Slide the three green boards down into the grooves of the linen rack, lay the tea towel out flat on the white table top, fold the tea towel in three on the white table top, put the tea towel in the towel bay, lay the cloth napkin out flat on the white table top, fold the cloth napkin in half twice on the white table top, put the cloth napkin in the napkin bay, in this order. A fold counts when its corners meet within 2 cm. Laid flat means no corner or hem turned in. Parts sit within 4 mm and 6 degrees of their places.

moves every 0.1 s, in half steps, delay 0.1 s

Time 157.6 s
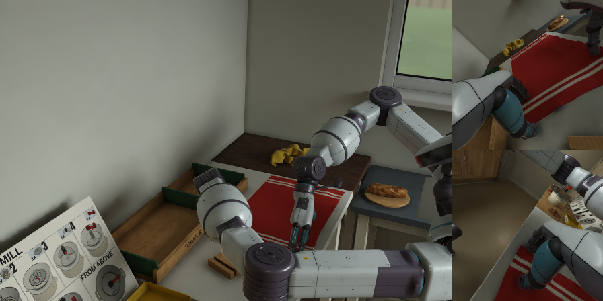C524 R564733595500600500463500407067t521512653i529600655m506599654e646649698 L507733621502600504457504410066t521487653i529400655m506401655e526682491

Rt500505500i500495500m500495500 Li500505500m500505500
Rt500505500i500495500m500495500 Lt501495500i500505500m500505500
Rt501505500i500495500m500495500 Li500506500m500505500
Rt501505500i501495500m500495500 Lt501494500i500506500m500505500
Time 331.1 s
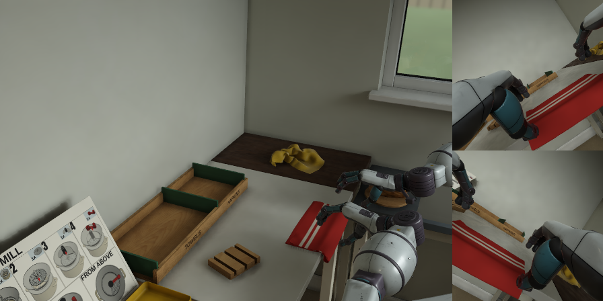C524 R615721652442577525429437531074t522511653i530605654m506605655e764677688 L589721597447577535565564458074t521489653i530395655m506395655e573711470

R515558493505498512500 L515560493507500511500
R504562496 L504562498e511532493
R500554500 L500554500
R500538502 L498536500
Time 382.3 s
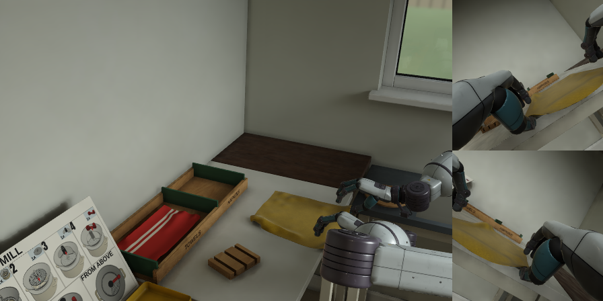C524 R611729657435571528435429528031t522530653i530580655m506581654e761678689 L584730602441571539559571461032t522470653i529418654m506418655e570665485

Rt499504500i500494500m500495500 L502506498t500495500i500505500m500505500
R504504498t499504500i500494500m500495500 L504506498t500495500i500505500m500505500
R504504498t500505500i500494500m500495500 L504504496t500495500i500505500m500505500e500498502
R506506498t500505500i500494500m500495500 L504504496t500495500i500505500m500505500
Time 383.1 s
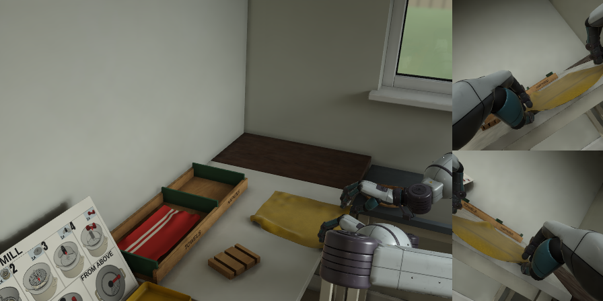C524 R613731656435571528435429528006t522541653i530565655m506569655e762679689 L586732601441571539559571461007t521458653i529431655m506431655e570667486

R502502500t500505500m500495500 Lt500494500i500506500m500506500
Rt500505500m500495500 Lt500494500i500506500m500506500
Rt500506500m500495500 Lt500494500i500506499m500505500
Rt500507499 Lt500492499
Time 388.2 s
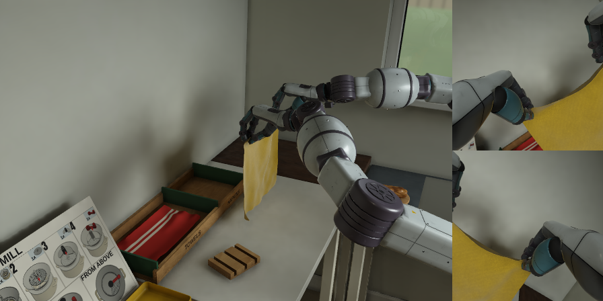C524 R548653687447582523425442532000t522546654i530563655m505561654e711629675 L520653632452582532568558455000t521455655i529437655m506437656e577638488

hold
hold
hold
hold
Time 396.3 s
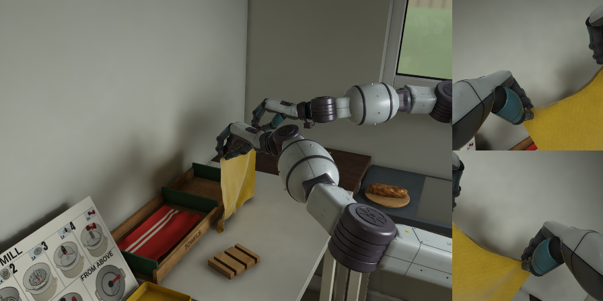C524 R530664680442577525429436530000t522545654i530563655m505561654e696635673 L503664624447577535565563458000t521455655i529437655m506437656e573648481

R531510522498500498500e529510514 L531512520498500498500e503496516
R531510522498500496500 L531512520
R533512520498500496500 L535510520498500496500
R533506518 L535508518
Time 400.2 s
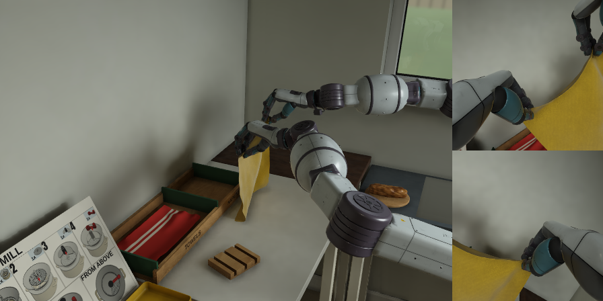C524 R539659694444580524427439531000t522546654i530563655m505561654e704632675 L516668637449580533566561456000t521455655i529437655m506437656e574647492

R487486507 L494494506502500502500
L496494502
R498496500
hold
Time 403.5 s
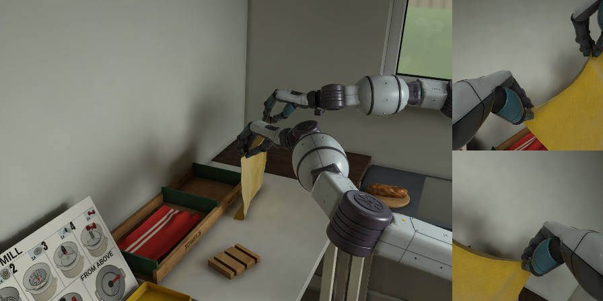C524 R541661694444580524427439532000t522546654i530563655m505561654e705633675 L519669637450580533567560456000t521455655i529437655m506437656e575647492

R533538490498500496500 L529524490498500498500
R533538488 L527524490498500498500
R533538486 L529528490
R533536486498498498500 L527526490498500498500
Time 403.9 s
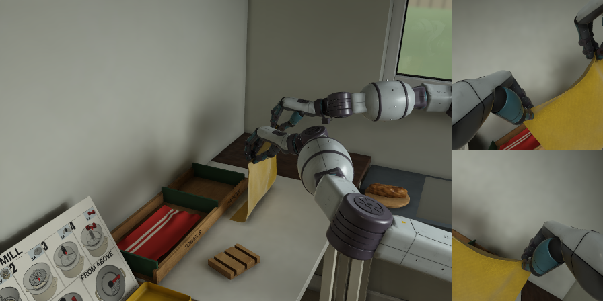C524 R548668692446581524426441532000t522546654i530563655m505561654e711636679 L525673635450581532567559456000t521455655i529437655m506437656e574647489

R535536486 L525526488498500496500e499502490
R535536486498500496500 L525526490
R535536484 L525526488
R531532484 L525528488
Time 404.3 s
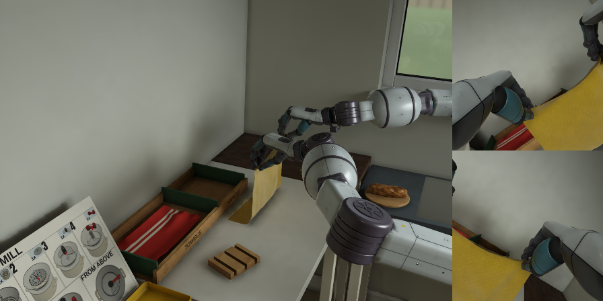C524 R556677689447582523425442533000t522546654i530563655m505561654e719640682 L531679632452581532568558455000t521455654i529437655m506437656e573649487

R533536484 L523528488
R531536484 L523526490e499504492
R529532486 L523524490
R525526488 L519520491
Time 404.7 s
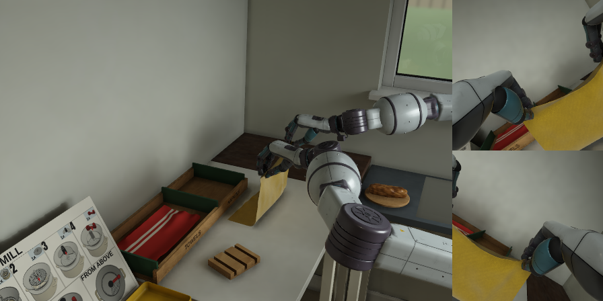C524 R562684686447582523425443533000t522546654i530563655m505561654e725645684 L535685630452582532568558455000t521455654i529437655m506437656e573651484

R519518491 L515514493
R513514493 L510510497
R506508496 L506506498
hold
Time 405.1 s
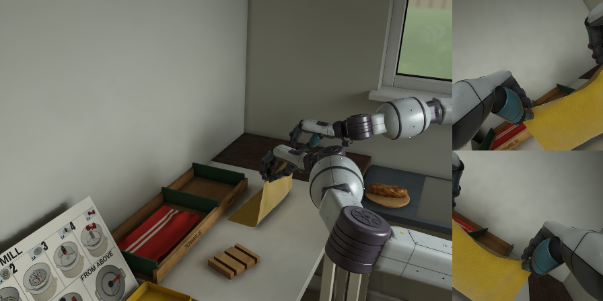C524 R565687684447582523425443533000t522546654i530563655m505561654e727647685 L538687629452582532568558455000t521455654i529437655m506437656e572652484

hold
hold
hold
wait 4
R506506496 L506506496
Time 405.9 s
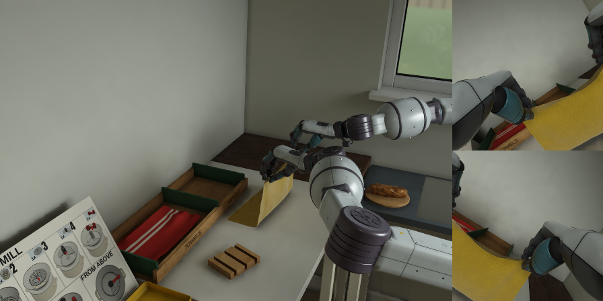C524 R565687684447582523425443533000t522546654i530563655m505561654e727647685 L538687629452582532568558455000t521455654i529437655m506437656e572652484

R517514493 L514514495
R527526490 L525526490e498506496
R533534488 L533534486
R537540484 L539540485
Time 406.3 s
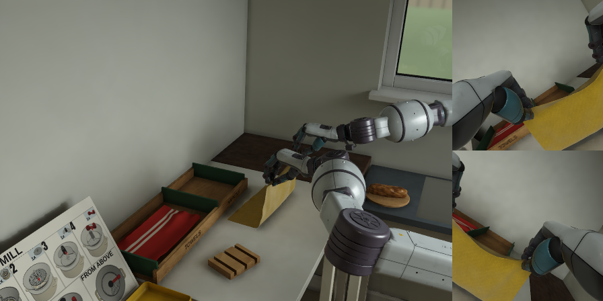C524 R569690683447582523425443533000t522546654i530563655m505561654e730648686 L541690627452582532568558455000t521455654i529437655m506437656e572653483

R539542485 L539544483
R539542483 L539542483e496512494
R539542485e534532508 L539542483
R539540483 L541542483
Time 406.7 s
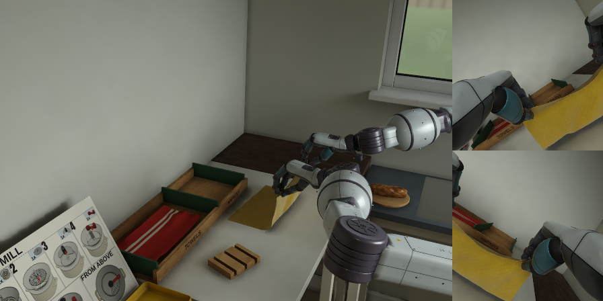C524 R577698680447582523425442533000t522546654i530563655m505561654e736654688 L549699624452581532568558455000t521455654i529437655m506437656e571657481

R539546483e518522501 L539546483e496518500
R537542482e530526504 L537540484
R537544480 L537542484
R539546483498500498500 L537548482498500498500
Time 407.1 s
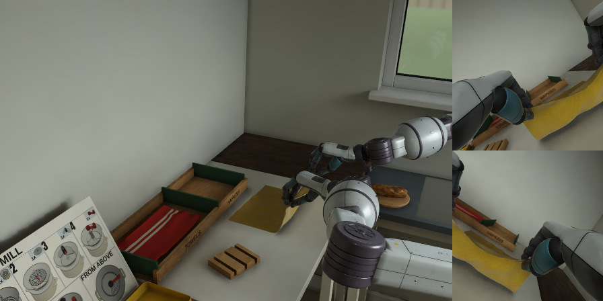C524 R586708676447582523425443533000t522546654i530563655m505561654e744661689 L558708620452581532568558455000t521455654i529437655m506437656e570661481

R535542482 L535546484e498514502
R535544482 L535546482498500498500
R535546480500498498500 L537544482
R537548482 L537548480
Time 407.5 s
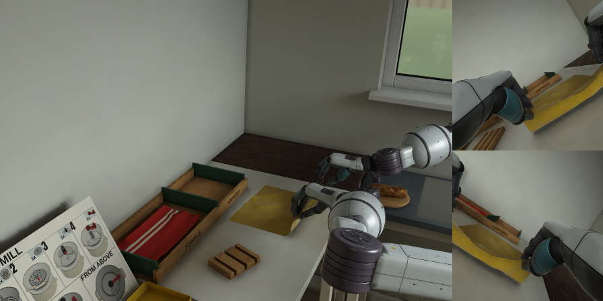C524 R592716673448582523425443533000t522546654i530563655m505561654e748664690 L565716617453582532569557455000t521455654i529437655m506437656e570664481

R535546484498500498500 L533544482e498520506
R529536484 L529536486
R523526490 L523526490
R519520489 L521522491
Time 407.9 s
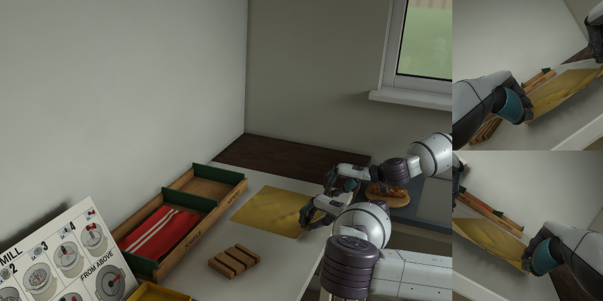C524 R599724669448583522424444533000t522546654i530563655m505561654e753669690 L571724614453582532569557455000t521455654i529437655m506437656e569669482

R517522491 L517522491
R513520493 L515518493
R510514497 L510514495
R506506498 L506508496498500500500
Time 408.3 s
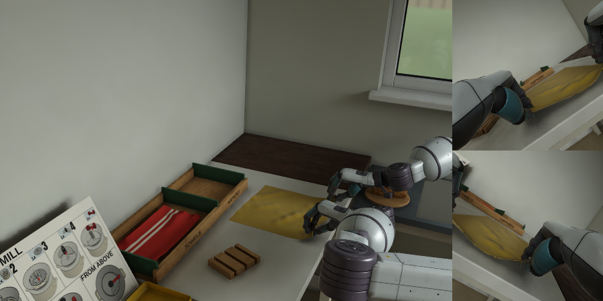C524 R602728668449583522424444533000t522546654i530563655m505561654e755672690 L575729612453582531569557455000t521455654i529437655m506437656e569672482

R502502498
hold
hold
hold
hold
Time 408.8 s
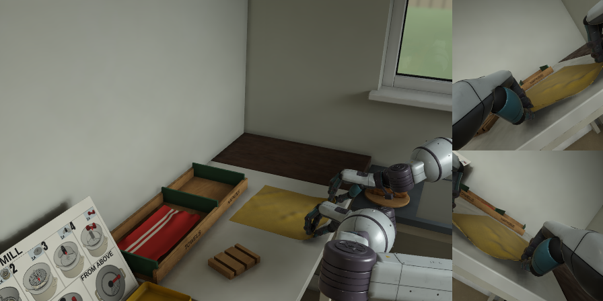C524 R603729668449583522424444533000t522546654i530563655m505561654e755672690 L575729612453583531569556454000t521455654i529437655m506437656e569672482

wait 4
R506502498 L506502496
R512504495 L514504495e502496504
R517506493e514508499 L518504493
R515504493 L517502493
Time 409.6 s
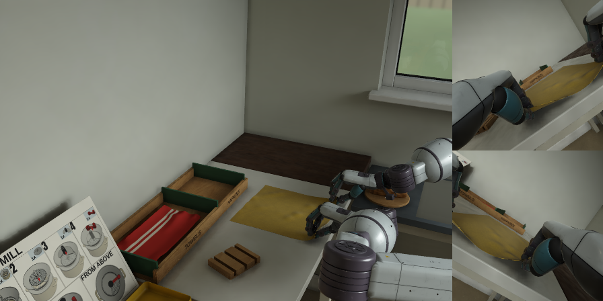C524 R604729667449583522424444533000t522546654i530563655m505561654e756672690 L577729611453583531569556454000t521455654i529437655m506437656e569672483

R512508495 L511506493
R506498496 L506500496
hold
hold
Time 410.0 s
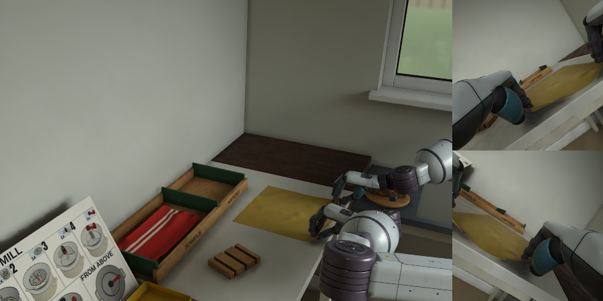C524 R606730666449583522424444533000t522546654i530563655m505561654e759673690 L579730610453583531569556454000t521455654i529437655m506437656e569673483

L500500500
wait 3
Rt501514495i499491496m501498498 Lt501483495i500509497m500505497
R500498500t500503498i499502500m500508500 L500498500t501495497i501497499m500494498
R500496500t500491499i499515501m500515500 L500496500t500508499i501485501m500483499
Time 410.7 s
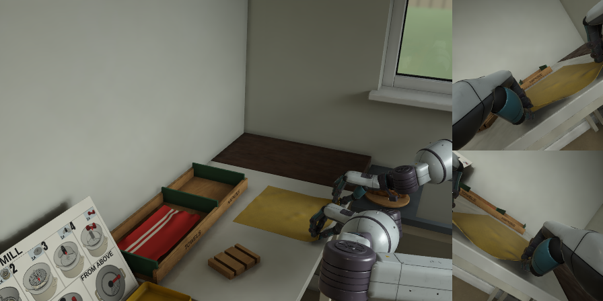C524 R606730666449583522424444533000t522546654i530563655m505561654e759673689 L579730610453583531569556454000t521455655i529437655m506437656e569673483

R500494500t500486500i500520500m500520501 L500494500t500514499i500485499
R502494500t500486501m501514500 L500494500t500515500i500483500m500485500
R502494500m500508500 L502492500t500508500
R504492498t500498500m500503500 L504492498i500495500m500496500
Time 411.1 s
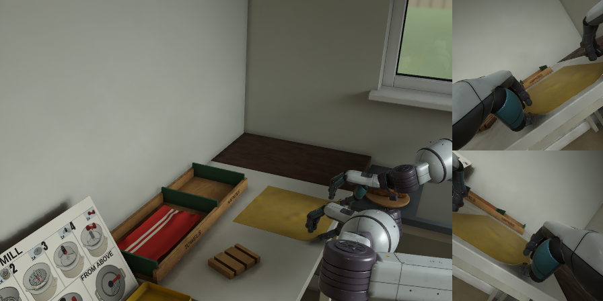C524 R606729666449583522424444533027t522534653i530582655m506581655e759673689 L579729610453583531569556454025t522466653i530421655m506420655e569672483

R506492496 L506492496
R510494495 L511494493e502490502
R517496491 L517496491
R523496490 L523496490
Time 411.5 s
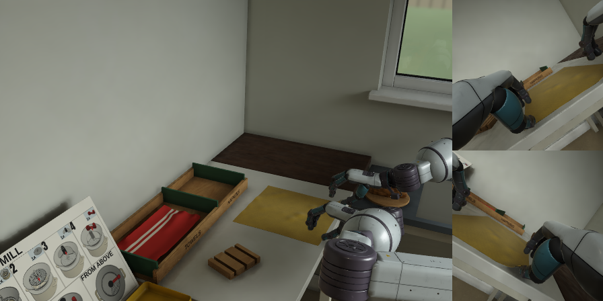C524 R608727666449583522424444533031t522532653i530584655m506584655e761673689 L580728610453583531569556454032t522468653i530416655m506416654e569671483

R527498488 L529498488
R531496484 L531498486e501496508
R535496482 L535498482
R533492484 L533492484
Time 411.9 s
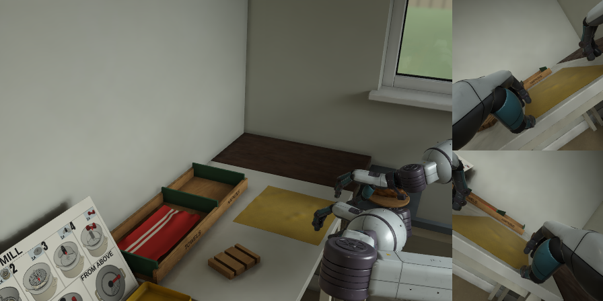C524 R614726663449583522424444533031t522532653i530584655m506584655e768675688 L587727607453583531569556454032t522469653i530416655m506416654e569670484

R529494486 L529492486
R517496491 L517494491
L506498496
Le502492504
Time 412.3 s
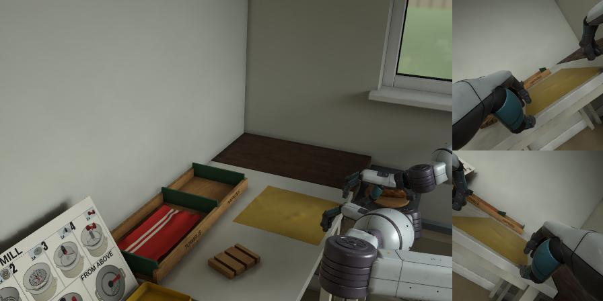C524 R619725660448583522424444533031t522532653i530584655m506584655e771676687 L591725604453583531569556454032t522469653i530416655m506416654e569671484

hold
hold
hold
R494494502500500498500t500497500i500502500m500503500 L494494506500500498500t500503500i500497500m500497500
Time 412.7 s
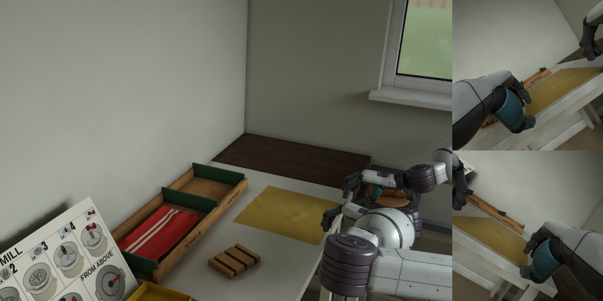C524 R619725660449583522424444533031t522532653i530584655m506584655e771676687 L591725604453583531569556454032t522469653i530416655m506416654e569670485

R486488505t500493500i500506500m500506500 L485488511498500496500t500506500i500494500m500494500
R471480510498500496500t500491500i500509500m500509500 L473480518496500494500t500509500i500491500m500491500
R461476513496500494500t500489500i500510500m500510500 L464476526494500494500t500511500i500490500m500490500e502476494
R453476515497500492500t500489500i500511500m500511500e449470509 L454476531495500492500t500511500i500489500m500489500
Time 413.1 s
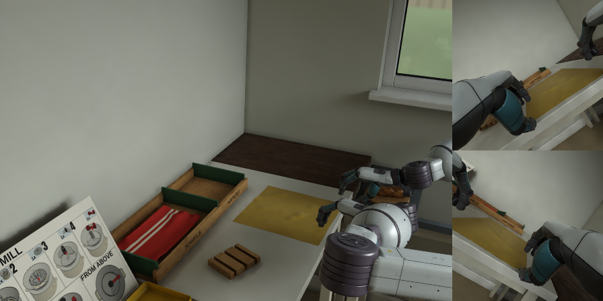C524 R614722662451585521422447534050t521523653i530593655m506593655e766673688 L587722608456585529571553453051t521477653i530406655m506406655e569667484

R449480519497500490500t500489500i500511500m500511500 L448480533495500492500t500511500i500489500m500489500
R448490523495500488500t500492500 L444492530495500490500e501492492
R446492524495500488500e443466506 L444496532495500490500
R448502525495500488500 L444504528493500487500
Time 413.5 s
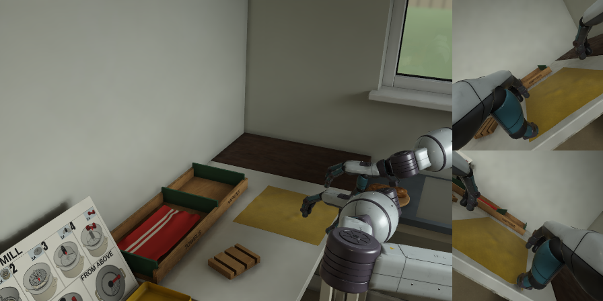C524 R603719666458589518418454535071t521512653i530604655m506604655e755665689 L576720614462589525574546451072t521488653i530396655m505396655e570664483

R450512525495500488500 L446512528493500487500
R448518527495500488500 L444516526495500490500
R452522523495500490500 L446522524495500492500e499508510
R465524516496500494500 L459526517496500494500
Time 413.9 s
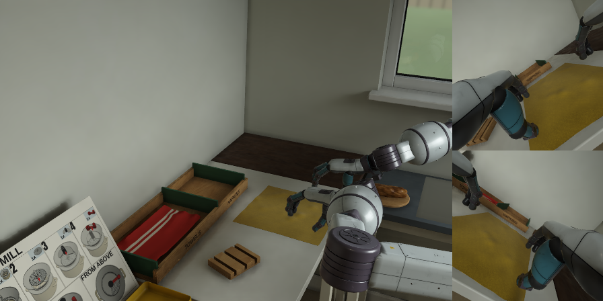C524 R595722670465593515415462536072t521512653i530604655m506604655e746661689 L567722619468592520577538449072t521488653i530395655m506395654e570665484

R481524511 L477524510
R492520503 L492520505
R498518500 L498518500
R500514500 L500516500
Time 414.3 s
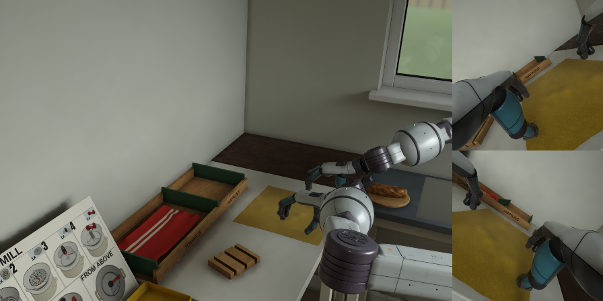C524 R591727672467593514414464537072t521512653i530604655m506604655e740661690 L562727621470593519578536449072t521488653i530395655m506395654e569668485

R502512500 L502512500
R504506498 L506508498
R506502496 L510504495e500496498
R513502493 L517504489t500502500
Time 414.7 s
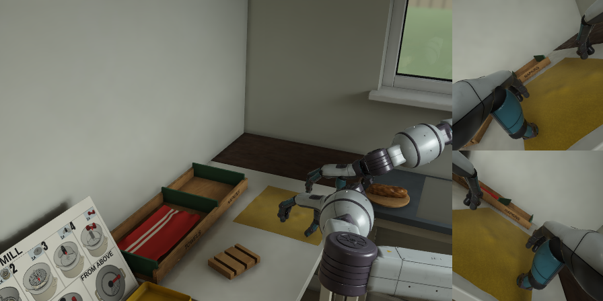C524 R591728672467593514414464537071t521513653i530604655m506604655e739662690 L563729620470593520578536449071t521486653i530395655m505395654e569669485

R517502491t500498500 L523502488
R521502489 L527502486t500504500
R521502487t500497500 L529502484t500505500e500496494
R521502489 L529502484
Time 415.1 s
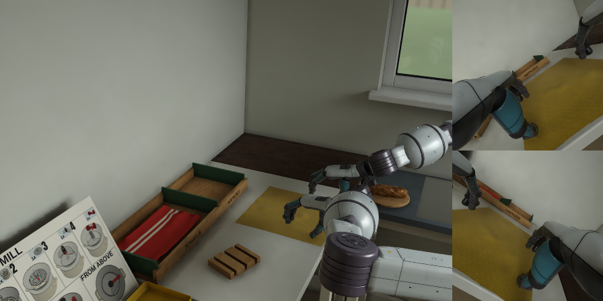C524 R595729670467593514414464537071t521513653i530604655m506604655e742662690 L567729618470593520578536449070t521486653i530395655m506395654e569669484

R519502489t500496500 L527502484t500505500
R517504493 L521504487
R510504495 L515504493t500504500
hold
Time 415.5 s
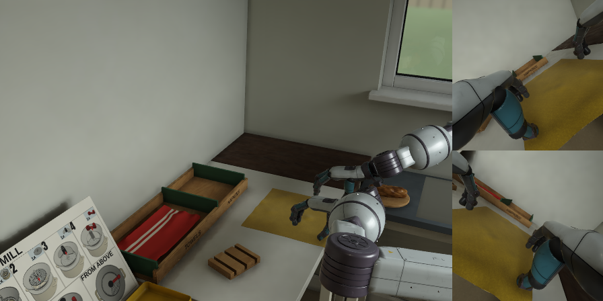C524 R598728668467593514414464537071t521512653i530604655m506604655e745663690 L572729615470593520578536449072t521488653i530395655m505395654e569669483

L502504500
R500502500 Lt501505500
Rt500495501
hold
Rt500495500
R502504500 L502504500
R506504498 L504504498
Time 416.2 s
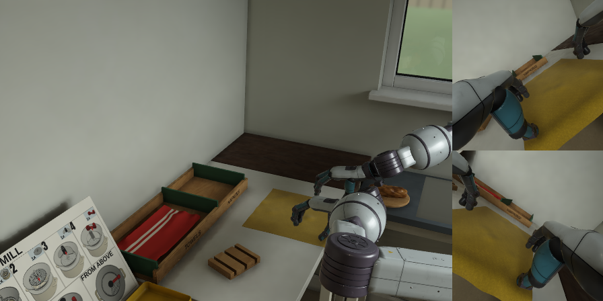C524 R599728667467593514414464537071t521512654i530604655m506604655e746663690 L573729615470593519578536449072t521488653i530395655m505395654e569669484

R508504497t501494500 L508504497
R508504497 L510504495t501506501e500496500
R506504496 L508504497
R504504498
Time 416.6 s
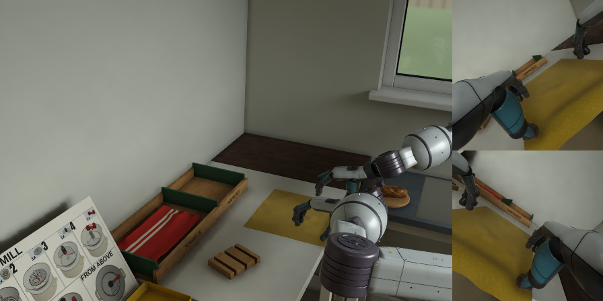C524 R600728667467593514414464537072t522512654i530604655m506604655e747664690 L575729614470593520578536449072t522488654i530395655m506395654e569668483

R502498500 L500500500t500507500
R500488500t500494499 L500490500
R502476498502500502500 L502476498502500502500t500506499
R506464496504500504500t499502500 L506462496504500506500t500501499
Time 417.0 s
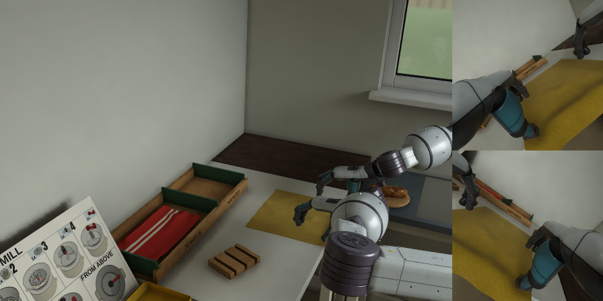C524 R601728667467593514414464537076t522508653i530604655m506604655e748663690 L575728614470593519578536449076t522492654i530395655m505395654e569668483

R515462493505500508500t500504501 L515462491505500510500t500496500e502480496
R523468491505500514500t500505501 L525470488509500513500
R531480488507500518500t500503500 L531482484511500515500t500496500
R533486488509500519500 L535486482511500517500e500498500
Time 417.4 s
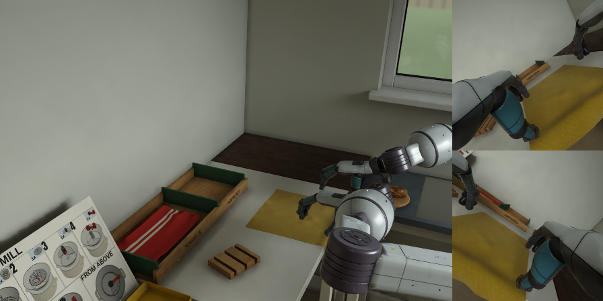C524 R603721665462591517416458536074t522510654i530604655m506604655e753664689 L578721612465591523576542450075t522491654i530395655m506395654e570665482

R535494484509500519500 L537494480511500517500
R535498484507500518500 L537498482511500517500
R539510483507500518500 L537510480509500517500e499514516
R539514481509500519500 L539514481509500517500
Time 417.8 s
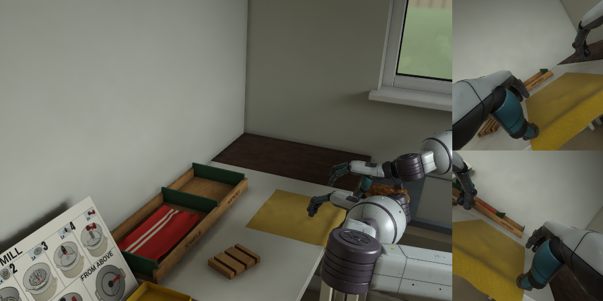C524 R610718663450584522423446533072t522512653i530604655m506604655e763670688 L584719609455584530570555454073t522488653i530395655m505395654e570666483

R541522481509500517500 L539520481511500517500e500518526
R539526481509500519500 L537526480511498517500
R531534484507500517500 L531532484509498515500
R521540489505500512500 L521540491507500513500e500532526
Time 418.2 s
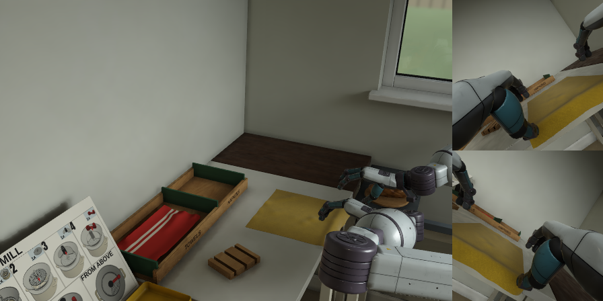C524 R618721659440575527431434530072t522512653i530604655m506604655e772678687 L592722605445575536563566459073t522488653i530395655m506395654e569670487

R508548495504498506500e500516500 L510548495
R502552498 L504552498e499530516
R502548500500500500500 L500550498
R500534500 L498532502
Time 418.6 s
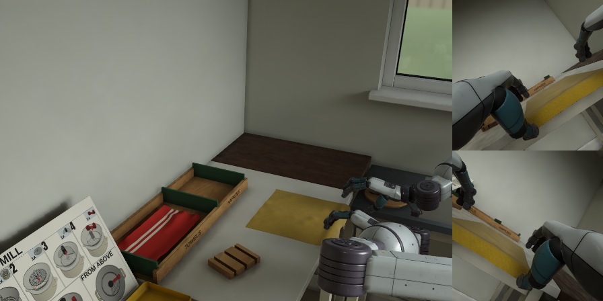C524 R620731658435571528435429527072t522511653i530604655m506604655e772682687 L595732604441571539559571461073t522488653i530395655m506395654e569678492

R500522500 L500522500
hold
hold
hold
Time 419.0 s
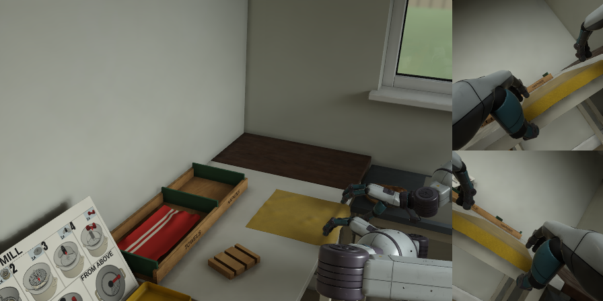C524 R620735658435571528435429528072t522511653i530604655m506604655e771682687 L595735604441571539559571461073t522488653i530395655m506395654e569680492

hold
R498506500 L498508500e502500504
R496516502 L494516502
R490524505 L488524505
R483528509 L481528509
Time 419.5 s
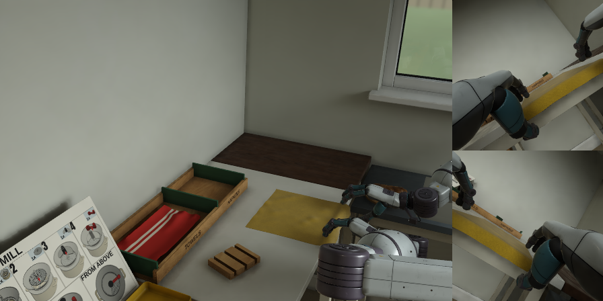C524 R620737658435571528435429528072t522511653i530604655m506604655e769682688 L594737604441571539559571461073t522488653i530395655m506395654e569681492

R477524512 L477524510e502508500
R473518514 L473518512
R469508516 L469508516
R469504516 L469504516500500500500e498496494
